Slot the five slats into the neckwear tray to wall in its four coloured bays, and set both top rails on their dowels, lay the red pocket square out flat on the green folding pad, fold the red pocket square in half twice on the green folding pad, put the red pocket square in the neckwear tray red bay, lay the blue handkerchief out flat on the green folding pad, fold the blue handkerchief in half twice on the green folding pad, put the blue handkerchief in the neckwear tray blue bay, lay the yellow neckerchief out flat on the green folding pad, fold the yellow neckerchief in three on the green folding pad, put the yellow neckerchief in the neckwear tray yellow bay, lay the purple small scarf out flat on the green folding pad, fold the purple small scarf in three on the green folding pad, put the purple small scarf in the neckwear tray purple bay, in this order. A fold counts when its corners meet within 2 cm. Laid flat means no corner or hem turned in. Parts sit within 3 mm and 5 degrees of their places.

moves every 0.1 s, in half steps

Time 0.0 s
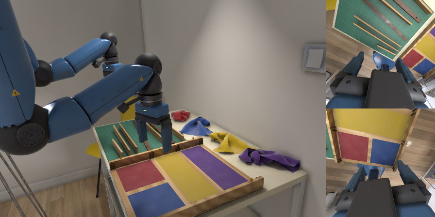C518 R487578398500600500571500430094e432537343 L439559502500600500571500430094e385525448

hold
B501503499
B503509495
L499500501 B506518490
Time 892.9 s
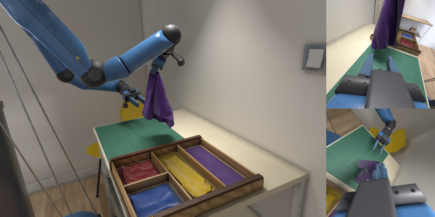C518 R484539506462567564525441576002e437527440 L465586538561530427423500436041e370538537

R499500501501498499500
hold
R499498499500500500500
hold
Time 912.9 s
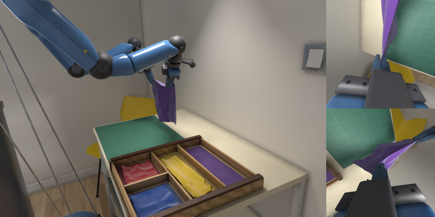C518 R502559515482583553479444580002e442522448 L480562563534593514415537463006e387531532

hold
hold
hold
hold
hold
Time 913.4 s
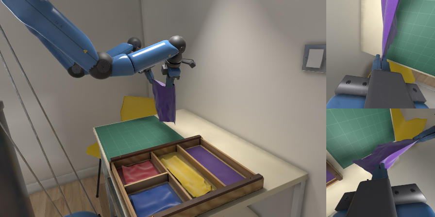C518 R502559515482583553479444580002e442522448 L480562563534593514415537463006e387531532

hold
hold
hold
hold
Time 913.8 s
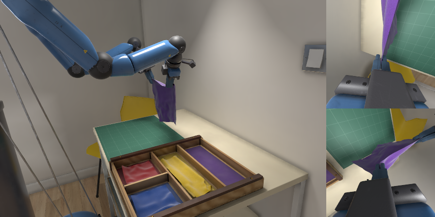C518 R502559515482583553479444580002e442522448 L480562563534593514415537463006e387531532

hold
hold
hold
hold
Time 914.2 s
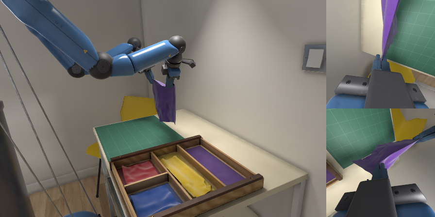C518 R502559515482583553479444580002e442522448 L480562563534593514415537463006e387531532

hold
hold
hold
hold
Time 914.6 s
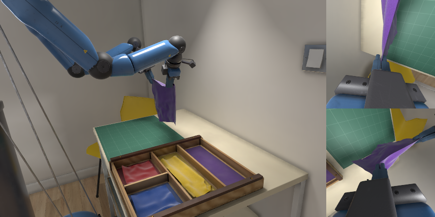C518 R502559515482583553479444580002e442522448 L480562563534593514415537463006e387531532

hold
hold
hold
hold
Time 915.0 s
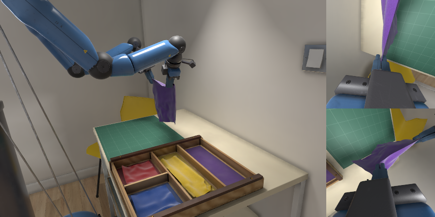C518 R502559515482583553479444580002e442522448 L480562563534593514415537463006e387531532

hold
hold
hold
hold
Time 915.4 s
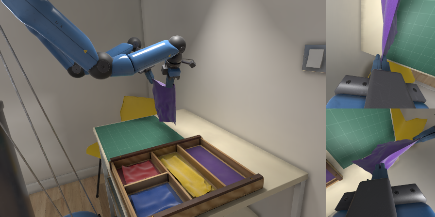C518 R502559515482583553479444580002e442522448 L480562563534593514415537463006e387531532

hold
hold
hold
hold
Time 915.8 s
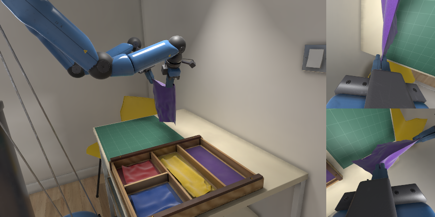C518 R502559515482583553479444580002e442522448 L480562563534593514415537463006e387531532

hold
hold
hold
hold
hold
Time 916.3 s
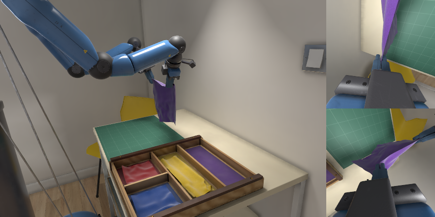C518 R502559515482583553479444580002e442522448 L480562563534593514415537463006e387531532

hold
hold
hold
hold
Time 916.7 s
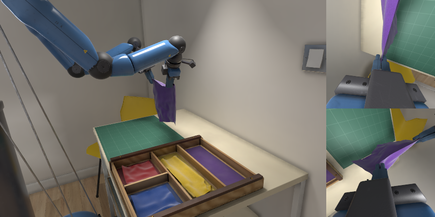C518 R502559515482583553479444580002e442522448 L480562563534593514415537463006e387531532

hold
hold
hold
hold
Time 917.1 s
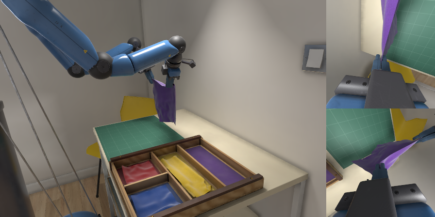C518 R502559515482583553479444580002e442522448 L480562563534593514415537463006e387531532

hold
hold
hold
hold
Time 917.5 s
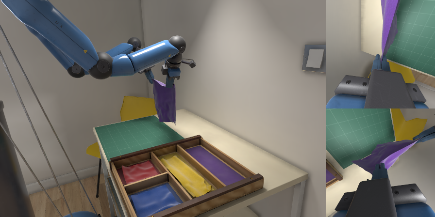C518 R502559515482583553479444580002e442522448 L480562563534593514415537463006e387531532

hold
hold
hold
hold
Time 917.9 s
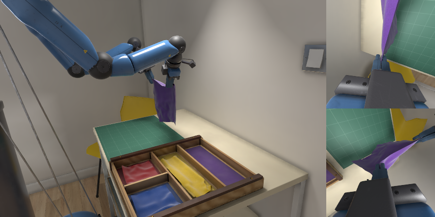C518 R502559515482583553479444580002e442522448 L480562563534593514415537463006e387531532

hold
hold
hold
hold
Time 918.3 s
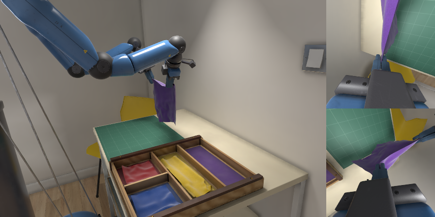C518 R502559515482583553479444580002e442522448 L480562563534593514415537463006e387531532

hold
R499506499 L497504500
R496514499 L496508499
R493524499 L494510497
